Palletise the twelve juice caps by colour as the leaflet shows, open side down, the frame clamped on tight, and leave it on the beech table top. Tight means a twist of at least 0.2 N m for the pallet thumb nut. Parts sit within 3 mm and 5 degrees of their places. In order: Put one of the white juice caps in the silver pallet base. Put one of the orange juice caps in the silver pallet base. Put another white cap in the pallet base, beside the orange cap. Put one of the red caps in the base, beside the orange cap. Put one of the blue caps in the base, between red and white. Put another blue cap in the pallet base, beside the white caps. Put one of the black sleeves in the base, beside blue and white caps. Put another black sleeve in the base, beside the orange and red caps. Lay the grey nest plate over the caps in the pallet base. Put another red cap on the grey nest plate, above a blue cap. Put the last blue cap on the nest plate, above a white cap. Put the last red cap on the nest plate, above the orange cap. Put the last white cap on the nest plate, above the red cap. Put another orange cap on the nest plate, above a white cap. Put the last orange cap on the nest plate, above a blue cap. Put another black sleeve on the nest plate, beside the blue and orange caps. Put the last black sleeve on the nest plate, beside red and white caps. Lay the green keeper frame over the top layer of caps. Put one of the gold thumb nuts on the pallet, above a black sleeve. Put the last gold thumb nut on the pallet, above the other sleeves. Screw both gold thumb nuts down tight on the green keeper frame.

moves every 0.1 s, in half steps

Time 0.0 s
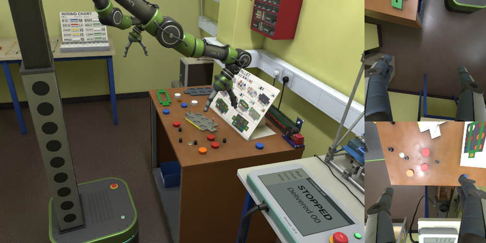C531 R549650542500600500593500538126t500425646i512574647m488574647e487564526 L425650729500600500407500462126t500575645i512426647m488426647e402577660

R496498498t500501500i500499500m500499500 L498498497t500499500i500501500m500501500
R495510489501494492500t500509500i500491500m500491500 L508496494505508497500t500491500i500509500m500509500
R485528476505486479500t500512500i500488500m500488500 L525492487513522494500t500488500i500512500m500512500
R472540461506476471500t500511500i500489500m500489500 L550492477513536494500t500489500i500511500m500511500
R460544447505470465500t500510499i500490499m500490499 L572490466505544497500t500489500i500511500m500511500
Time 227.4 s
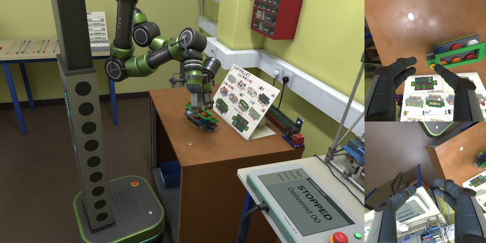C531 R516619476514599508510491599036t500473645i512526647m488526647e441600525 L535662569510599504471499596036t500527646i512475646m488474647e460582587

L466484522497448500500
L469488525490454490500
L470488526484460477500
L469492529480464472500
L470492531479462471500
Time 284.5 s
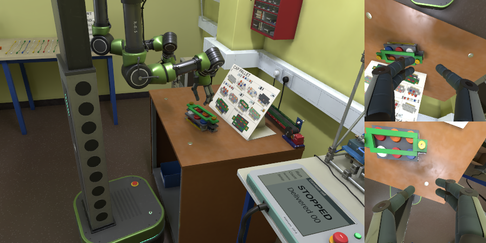C531 R529652563508600503569496428041t500470645i512529647m488528647e458602515 L492652622525597498451514586042t500530645i512471647m488471647e401602613

done
